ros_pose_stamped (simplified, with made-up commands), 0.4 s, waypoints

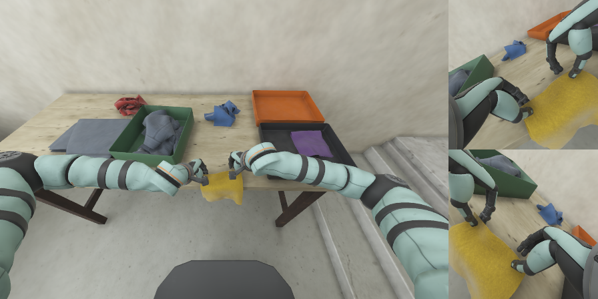R 471 -34 835, -6 15 -99, 96 28 -1, 18, tips 13 24 104, 18 55 106, 4 55 105. L 450 71 828, 2 -34 -94, -100 -4 0, 2, tips 13 -31 104, 18 -46 105, 4 -46 105. Base. Head 0 40. Camera 169 0 1319, 64 0 -77, 0 -100 0
right_pose: {position: {x: 0.4713, y: -0.0342, z: 0.8354}, orientation: {x: -0.597, y: -0.798, z: -0.043, w: 0.070}}
right_gripper: {position: 0.0180}
right_thumb: {thumb_x: 0.0130, thumb_y: 0.0240, thumb_z: 0.1042}
right_index: {index_x: 0.0176, index_y: 0.0546, index_z: 0.1056}
right_middle: {middle_x: 0.0037, middle_y: 0.0547, middle_z: 0.1052}
left_pose: {position: {x: 0.4496, y: 0.0709, z: 0.8277}, orientation: {x: 0.711, y: -0.682, z: 0.127, w: 0.120}}
left_gripper: {position: 0.0020}
left_thumb: {thumb_x: 0.0128, thumb_y: -0.0310, thumb_z: 0.1036}
left_index: {index_x: 0.0175, index_y: -0.0457, index_z: 0.1050}
left_middle: {middle_x: 0.0038, middle_y: -0.0456, middle_z: 0.1050}
base: {forward: 0.0000, left: 0.0000, turn_left: 0.000}
head: {pan: 0.000, tilt: 0.699}

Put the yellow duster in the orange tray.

right_pose: {position: {x: 0.4646, y: -0.0327, z: 0.8214}, orientation: {x: -0.597, y: -0.799, z: -0.041, w: 0.058}}
right_gripper: {position: 0.0178}
right_thumb: {thumb_x: 0.0127, thumb_y: 0.0247, thumb_z: 0.1042}
right_index: {index_x: 0.0175, index_y: 0.0539, index_z: 0.1055}
right_middle: {middle_x: 0.0038, middle_y: 0.0547, middle_z: 0.1051}
left_gripper: {position: 0.0000}
left_thumb: {thumb_x: 0.0129, thumb_y: -0.0370, thumb_z: 0.1016}
left_index: {index_x: 0.0172, index_y: -0.0410, index_z: 0.1033}
left_middle: {middle_x: 0.0039, middle_y: -0.0431, middle_z: 0.1040}
